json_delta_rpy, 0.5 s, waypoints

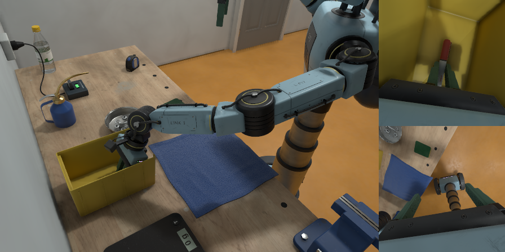R 419 48 1253, 0 0 -100, 0 -100 0, 110. L 625 520 901, 31 30 -90, 71 -71 1, 15. Camera 330 1015 1582, 14 -75 -65, -97 -22 5

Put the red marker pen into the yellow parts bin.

{"right": {"position": {"x": -0.2, "y": 0.0, "z": 0.0}}, "left": {"position": {"x": 0.2, "y": -0.1, "z": -0.2}, "rotation": {"roll": 0.0, "pitch": -0.1, "yaw": 0.0}, "grip": 0.28}}
